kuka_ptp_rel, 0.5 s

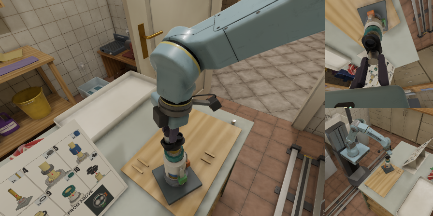R joints 4 26 20 95 -21 64 -67, 570 111 276, 6 12 -99, -91 42 0, 24. Torso joints 555. Camera 411 306 603, 50 -54 -68, -79 -61 -9

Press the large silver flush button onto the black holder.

PTP_REL {A1 0.12, A2 0.23, A3 -0.04, A4 0.30, A5 0.14, A6 -0.62, A7 0.06}
GRIP(0.3)
